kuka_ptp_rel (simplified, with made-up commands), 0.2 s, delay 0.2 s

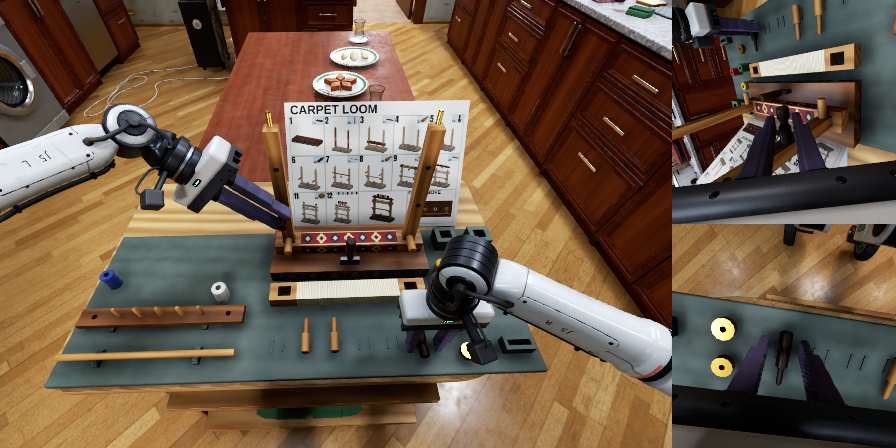R joints 36 38 -61 113 -131 96 59, 364 -164 29, 0 0 -100, -4 100 0, 42. L joints 73 44 -81 79 -60 61 -156, 538 105 188, 2 -71 -70, -3 70 -71, 23. Torso joints 406. Base. Head 0 49. Camera 148 0 612, 66 0 -75, 0 -100 0

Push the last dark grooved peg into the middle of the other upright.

R: GRIP(8.6)
L: PTP_REL {A1 0.02, A2 0.07, A3 0.03, A4 -0.03, A5 0.05, A6 0.09, A7 -0.06}
L: GRIP(29.8)
